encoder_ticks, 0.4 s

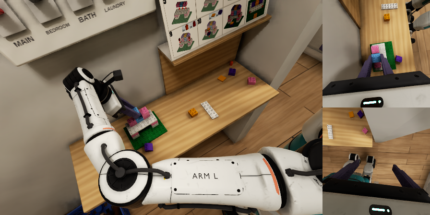R joints 117 52 -78 125 -56 106 -100, 299 -197 282, 0 0 -100, 0 -100 0, 128. L joints 90 70 -89 63 112 -90 -89, 483 484 115, 5 -37 -93, -99 -14 0, 31. Torso joints 287. Base. Camera 81 463 652, 56 -13 -82, -39 -91 -13
3380,2643,1155,3475,1406,3253,907,128,3072,2846,1033,2770,3320,1022,1040,31,287,0,0,2048

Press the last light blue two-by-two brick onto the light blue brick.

3380,2643,1155,3475,1406,3253,907,128,3044,2840,1033,2760,3331,1045,1025,21,287,0,0,2048
